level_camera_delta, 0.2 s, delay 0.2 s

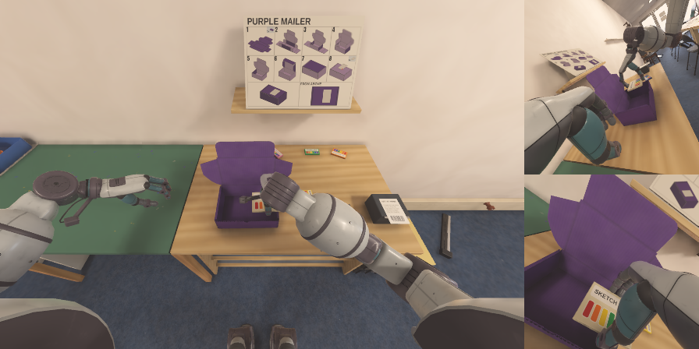R 22 616 389, 0 100 1, -2 -1 100, 84, tips 21 3 154, 30 108 155, 6 108 154. L -375 566 358, 33 93 18, -82 38 -44, 35, tips 22 -30 153, 30 -86 154, 6 -86 154. Base. Head 0 50. Camera 1543, 0 77 64, 100 0 0

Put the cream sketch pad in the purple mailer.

R463578500501500500483t501512500i500493500m500496500 L500500500500500500501t500500500i500500500m500500500 B500500500
